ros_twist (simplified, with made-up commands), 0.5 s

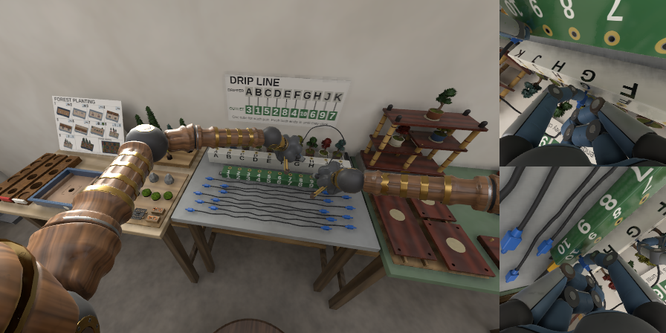R 781 -229 59, 73 3 -69, 69 1 73, 0, tips 0 32 123, 14 2 178, 0 -30 67, -14 3 178. L 882 -105 90, 55 -48 -69, -45 53 -72, 0, tips 0 -32 123, 9 0 173, 0 29 67, -19 0 178. Base. Camera 119 12 699, 72 12 -68, 16 -99 0

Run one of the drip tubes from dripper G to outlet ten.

right_twist: {linear: {x: -0.001, y: 0.000, z: 0.002}, angular: {x: 0.00, y: 0.00, z: 0.00}}
right_gripper: {position: 0.000}
right_thumb: {thumb_x: 0.000, thumb_y: 0.000, thumb_z: 0.000}
right_index: {index_x: 0.000, index_y: 0.000, index_z: 0.000}
right_middle: {middle_x: 0.000, middle_y: 0.000, middle_z: 0.000}
right_ring: {ring_x: 0.000, ring_y: 0.000, ring_z: 0.000}
left_twist: {linear: {x: 0.001, y: 0.000, z: 0.000}, angular: {x: 0.00, y: 0.00, z: 0.00}}
left_gripper: {position: 0.000}
left_thumb: {thumb_x: 0.000, thumb_y: 0.000, thumb_z: 0.000}
left_index: {index_x: 0.000, index_y: 0.000, index_z: 0.000}
left_middle: {middle_x: 0.000, middle_y: 0.000, middle_z: 0.000}
left_ring: {ring_x: 0.000, ring_y: 0.000, ring_z: 0.000}
cmd_vel: {linear: {x: 0.000, y: 0.000}, angular: {z: 0.000}}
